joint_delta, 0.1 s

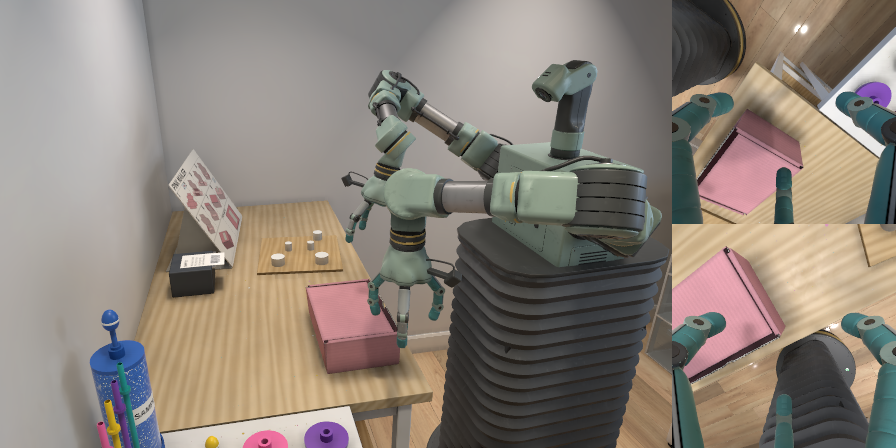R joints 128 32 -116 124 -104 82 34, 439 -129 188, 24 -1 -97, -86 -46 -21, 116, tips 0 -67 147, 57 33 147, -57 33 147. L joints 123 40 -120 103 -96 94 91, 484 231 177, -1 0 -100, 40 91 0, 105, tips 0 61 147, 51 -30 146, -53 -31 147. Torso joints 307. Base. Camera 780 949 677, -22 -90 -38, -97 23 -1

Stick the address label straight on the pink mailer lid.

R496531438421467459350483t500504500i489494500m511494500 L472438518448509488478493t500499500i495503500m504502500 T499 B500500500
